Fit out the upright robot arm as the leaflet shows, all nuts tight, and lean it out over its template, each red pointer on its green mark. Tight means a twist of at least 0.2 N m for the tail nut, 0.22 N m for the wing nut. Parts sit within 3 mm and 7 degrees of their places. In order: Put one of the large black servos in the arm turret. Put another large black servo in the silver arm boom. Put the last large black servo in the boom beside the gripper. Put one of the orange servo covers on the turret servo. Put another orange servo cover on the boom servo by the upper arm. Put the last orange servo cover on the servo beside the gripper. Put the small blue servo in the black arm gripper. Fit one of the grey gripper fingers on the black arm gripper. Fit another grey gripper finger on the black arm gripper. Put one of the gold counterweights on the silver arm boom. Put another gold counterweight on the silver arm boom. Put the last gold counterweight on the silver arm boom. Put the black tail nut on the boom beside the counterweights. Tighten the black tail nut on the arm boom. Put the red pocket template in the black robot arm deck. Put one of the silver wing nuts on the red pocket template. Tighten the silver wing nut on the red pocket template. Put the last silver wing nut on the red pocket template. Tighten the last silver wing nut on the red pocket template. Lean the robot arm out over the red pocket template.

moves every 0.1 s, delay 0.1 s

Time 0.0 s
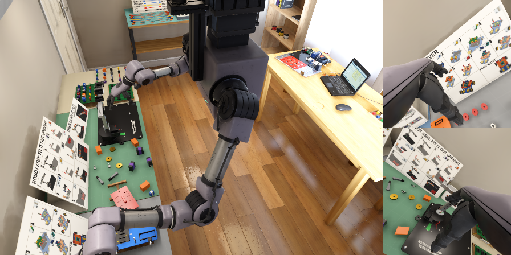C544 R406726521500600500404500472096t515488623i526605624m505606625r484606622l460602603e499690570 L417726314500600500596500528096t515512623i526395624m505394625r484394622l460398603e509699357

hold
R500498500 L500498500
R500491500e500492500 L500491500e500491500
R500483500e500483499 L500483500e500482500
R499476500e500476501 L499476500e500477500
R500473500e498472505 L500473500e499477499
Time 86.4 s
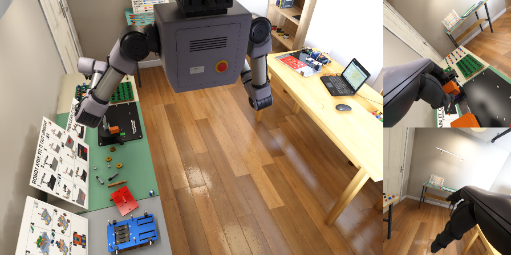C544 R541680598462586534496462592096t515488623i526605624m505606625r484606622l460602603e580691492 L369711549496600507528507404020t515471624i522436625m505435625r488457556l472460551e399674444

L501504500
L500505500500500500500
L500506500t503477492i499512496
L501506500
L501506500
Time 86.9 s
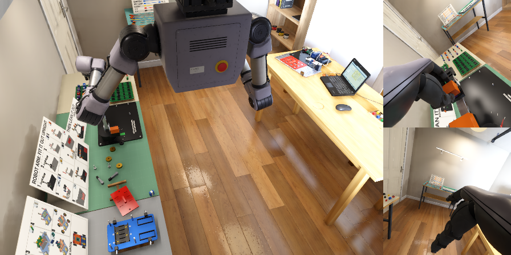C544 R541680598462586534496462592096t515488623i526605624m505606625r484606622l460602603e580691492 L369713549500600502528502404020t515471624i522435625m505435625r488457556l472460551e400675447

L500506501
L500506500
L501506500
L501505500
hold
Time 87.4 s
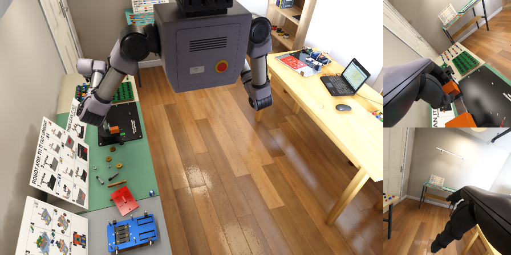C544 R541680598462586534496462592096t515488623i526605624m505606625r484606622l460602603e580691492 L370716549499600502528503404020t515471624i522436625m505436625r488457556l472460551e402677447

hold
L501500500
hold
hold
hold
L500500500
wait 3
Lt502483495i499509498m500507497
Lt501495499i500503499m500502499
Lt500501500i500499500m500499500
hold
Lt500501500i500499500m500499500
hold
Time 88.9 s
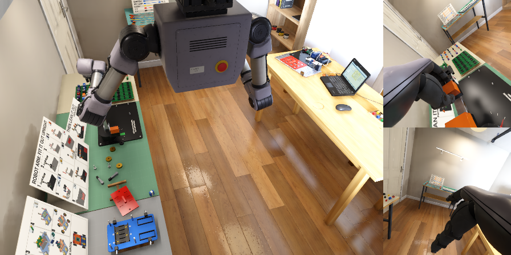C544 R541680598462586534496462592096t515488623i526605624m505606625r484606622l460602603e580691492 L369716549499600502528502404025t515473624i522433625m505433625r488457556l472460551e401677447

Lt500503500i500497500m500497500
Lt500508500i501493500m500493500r500502503l500501503
Lt500508500i501493500m500493500r500501505l501502505
Lt500505500r500501505l501502506
Lr500501506l500501505
hold
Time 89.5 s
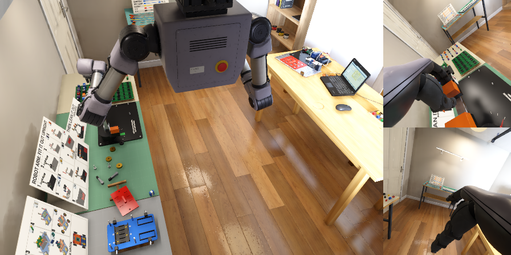C544 R541680598462586534496462592096t515488623i526605624m505606625r484606622l460602603e580691492 L370716549499600502528502404040t515481624i523426625m505426625r488458561l473462557e401677447

L500498500r500501504l500500502
L500492500r500501502
L501484497499503500500t501498500i500502500m500502500l500500501
L510476490499512501500t501495500
L523475482499521502500t501489498i500505499m500505499r500500498l500500498
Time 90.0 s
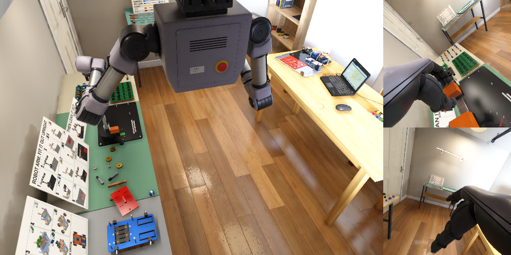C544 R541680598462586534496462592096t515488623i526605624m505606625r484606622l460602603e580691492 L370711548499600502524502403039t515480624i523427625m505427625r489460566l473462559e399675446

L537484470498527502500t500499500i500501500m500501500r500500501l500500501
L546496462497530501500i500499500m500499500r500500501l500500501
L550506456496530501500l500500501
L549513455497529500500
L546518454497529499500
